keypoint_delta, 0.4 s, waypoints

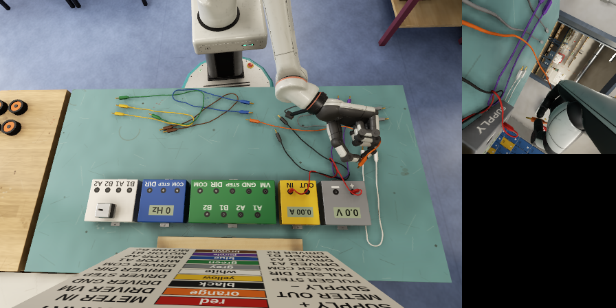R 337 645 190, 28 19 -94, 95 7 30, 0, tips 24 53 155, 26 79 157, 10 64 89, -15 61 79, -31 60 72. Base. Camera 774, -4 95 32, 100 5 0

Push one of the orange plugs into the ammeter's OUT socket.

R460485492469519500479516496t501508496i501493496m500500501r500500500l501500500 B500499500
